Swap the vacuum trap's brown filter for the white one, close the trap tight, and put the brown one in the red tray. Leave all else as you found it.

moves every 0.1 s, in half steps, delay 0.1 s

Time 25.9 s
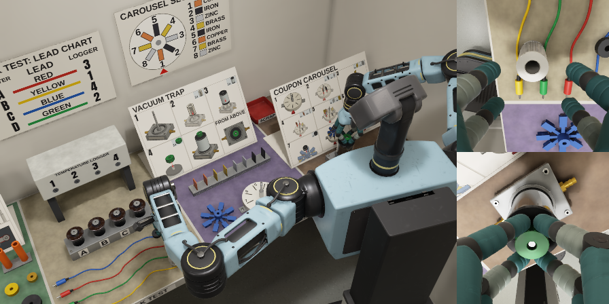C546 R589797559500600500600500500001t519491630i519508630m481508631r481490631e654709533 L443798458500600500450500587055t519536631i519465631m481465631r481536631e478731391

R501498498500406500500i500491496r500511496
R503498499500376500500e507516504
R503496499500366500500t499506497i500489495m500489495r500512495
R503496499500364500500t499507497i500487494m500487494r500513494
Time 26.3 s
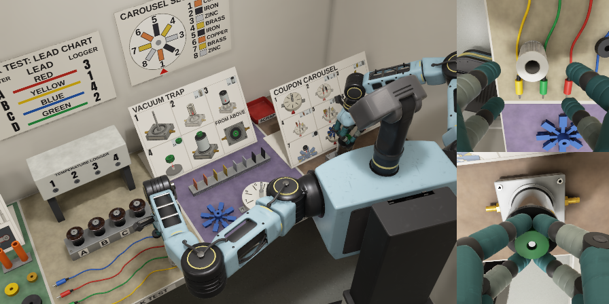C546 R589797559500600500586500552000t519492630i519508630m481508630r481490631e655712534 L443798459500600500450500587055t519536631i519465631m481465631r481536631e478731391

R501498498500362500500t499508497r500514494e510516503
R504498498500362500500
R502496497499362502500i500487494
R504496498500362500500m500487494e508514502
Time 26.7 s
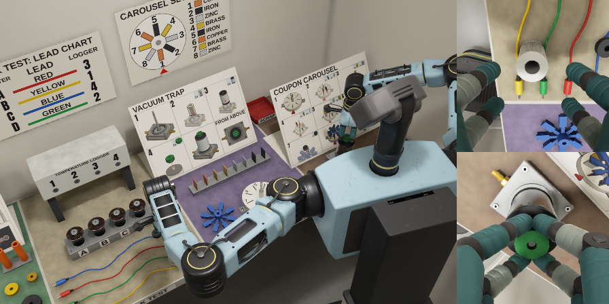C546 R589797559500600500520499598000t519493630i519507630m481507630r481491630e656715534 L443798459500600500450500587055t519536631i519465631m481465631r481536631e478731391

R504496498500362500500
R504496498500362500500e503510502
R504498498500362500500
R504498498500362500500e503510502
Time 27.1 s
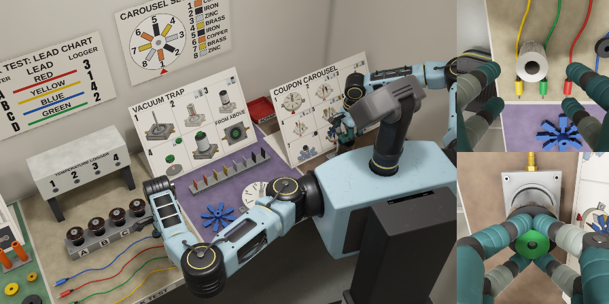C546 R589797559500600500441500581000t519493630i519508630m481507631r481492631e658717535 L443798459500600500450500587055t519536631i519465631m481465631r481536631e478731391

R504498498500362500500
R503496499500362500500
R503496499500362500500e502508501
R504496500500362500500
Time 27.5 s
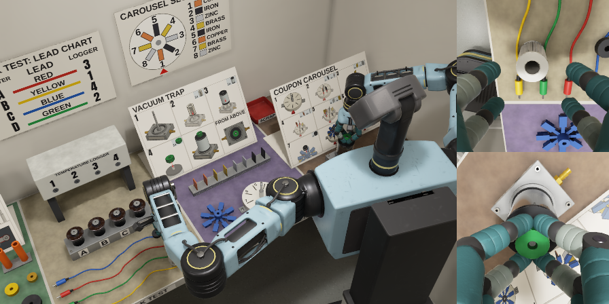C546 R589797559500600500401500512000t519493630i519508630m481507631r481492630e659720535 L443798458500600500450500587055t519536631i519465631m481465631r481536631e478731391

R504498500500362500500
R504498500500362500500e502506501
R503498499500362500500
R503496499500364500500
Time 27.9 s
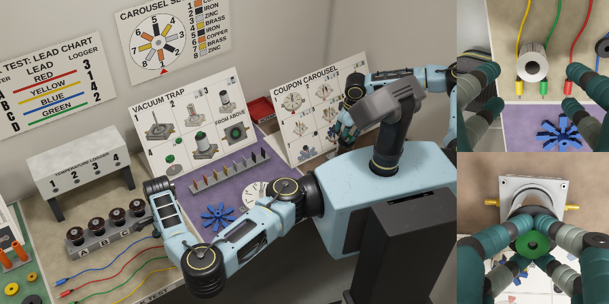C546 R589797559500600500424499435000t519493630i519508631m481507631r481492630e659721535 L443798458500600500450500587055t519536631i519465631m481465631r481536631e478731391

R503496499500364500500
R504496500502362501500e502506501
R504498500502362501500
R503498499502362501500
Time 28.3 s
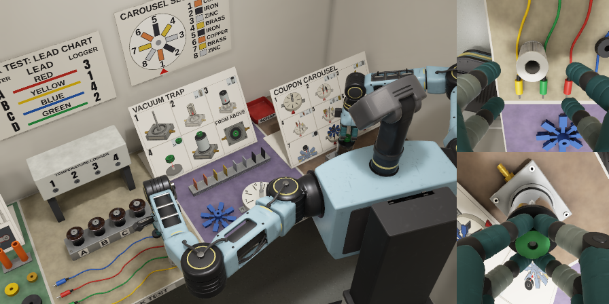C546 R589797559500600499496499400000t519493630i519508631m481507631r481492630e660723535 L443798458500600500450500587055t519536631i519465631m481465631r481536631e478731391

R503496499500362500500e500504500
R503496499500362500500
R503496499500372500500r500513494
R503498499502408501500t499502498i500492496m500493496r500507496
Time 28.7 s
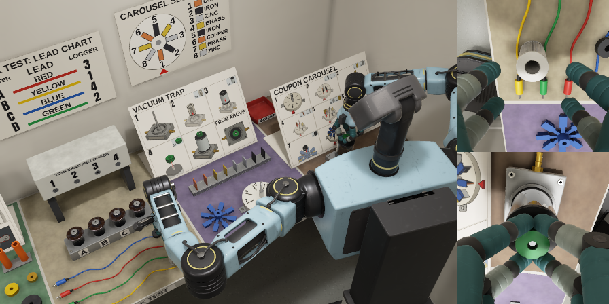C546 R589797559500600499571499430000t519493630i519508631m481507631r481492630e660724535 L443798459500600500450500587055t519536631i519465631m481465631r481536631e478732391

R503498499502460501500t499495500i500503499m500503499r500497499
R503498499502530501500t499490501i500509500m500510500r500491500e498490499
R503496499500588500500t499490502i500510501m500511501r500491501
R503496499500624500500t500492501i500510501m500510501r500491501
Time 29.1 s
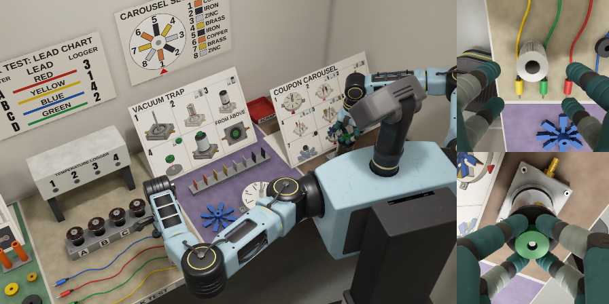C546 R589797559500600500581500442010t518486631i519512630m481512630r481487630e660725536 L443798458500600500450500587055t519536631i519465631m481465631r481536631e478732391

R503500499500636500500t500497501i500505501m500505501r500496501e498492499
R503500499500638500500t501500500i500501500m500501500r500499500
R503500499500638500500t500501500i500499500m500499500r500501500
R501498498500638500500e498490499
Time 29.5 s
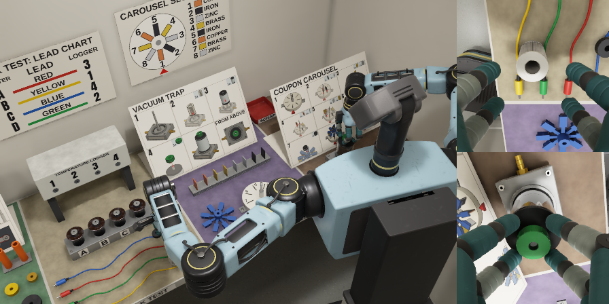C546 R589797559500600500515500401021t519482632i519519631m481519631r481481631e660723535 L443798459500600500450500587055t519536631i519465631m481465631r481536631e478732391

R501498498500638500500
R502498497500638500500e497484498
R504500498500638500500
R503500499500638500500
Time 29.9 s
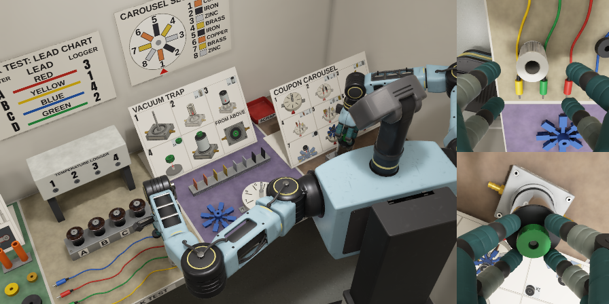C546 R589797559500600500437500422020t518482631i519518631m481518631r481482631e659722535 L443798458500600500450500587055t519536631i519465631m481465631r481536631e478731391

R503500499500640500500e496492500
R503500499500640500500
R503498499500638500500e497486498
R503498499502638501500
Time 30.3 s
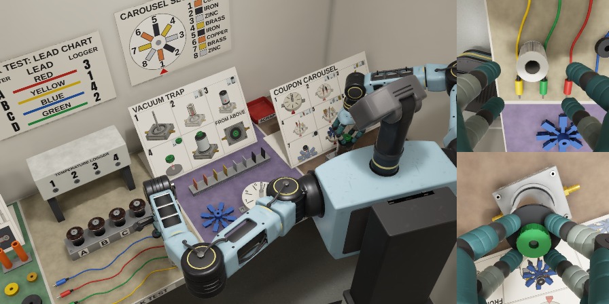C546 R589797559500600500400500495020t518482631i519518631m481518631r481482631e659720535 L443798458500600500450500587055t519536631i519465631m481465631r481536631e478731391

R503498499502638501500e495484497
R502500497502638501500
R502500497500638500500
R501498498499638502500e492484498
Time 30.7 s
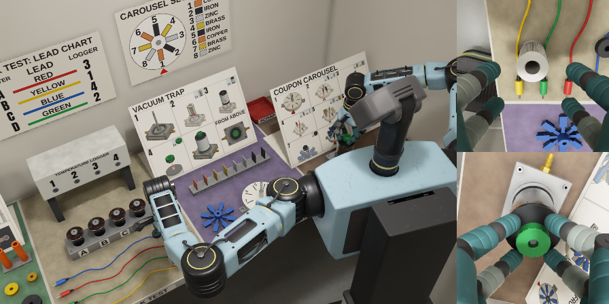C546 R589797559500600501429500570020t518482631i519518631m481518631r481482631e658718535 L443798458500600500450500587055t519536631i519465631m481465631r481536631e478731391

R503498499499638502500
R503498499500640500500
R504500498500640500500e492484498
R503500499500638500500
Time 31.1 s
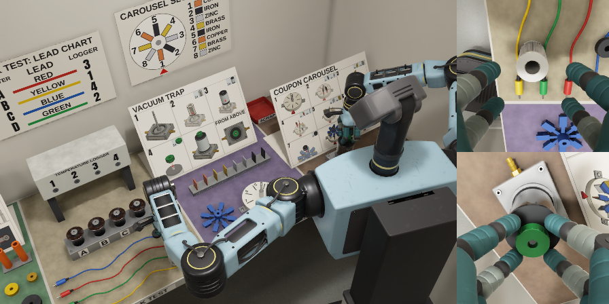C546 R589797559500600500504500600020t518482631i519518631m481518631r481482631e657716534 L443798458500600500450500587055t519536631i519465631m481465631r481536631e478731391

R503498499502638501500
R503498499500638500500e489482496
R501498498500638500500t500506500i500495500m500495500r500505500
R501498498500638500500
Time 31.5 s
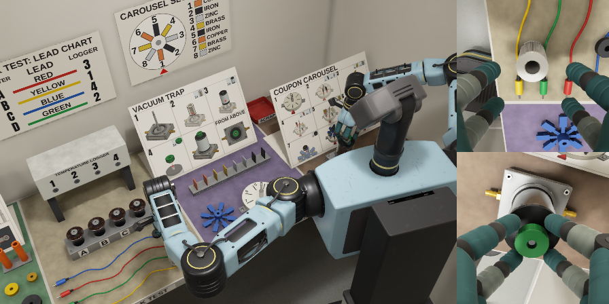C546 R589797559500600500577500564019t518482631i519518631m481518631r481483631e656713534 L443798458500600500450500587055t519536631i519465631m481465631r481536631e478731391

R501500498501628498500t500506500i500495500m500495500r500505500e489482496
R503500499501588498500t500506500i500495500m500495500r500505500
R503500499500544500500t500506500i500495500m500495500r500505500
R503498499500514500500t500501499i500495500m500497500r500499500
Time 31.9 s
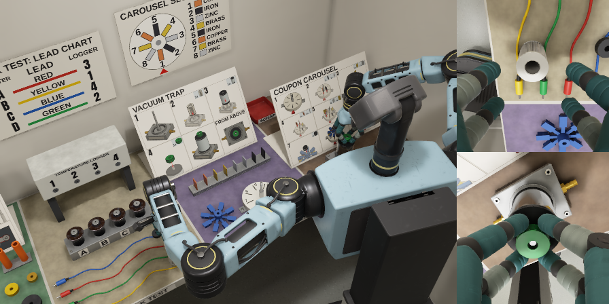C546 R589797559500600500600500502006t519490632i519511631m481512631r481489631e654710533 L443798458500600500450500587055t519536631i519465631m481465631r481536631e478731391

Rt500504498i500497499m500496498r500503499
Rt500507496i500492496m500491495r500509496
R503500499500490500500t500511496i500488494m500486494r500514494
R504498498500450500500t500511495i500487493m500485493r500515493
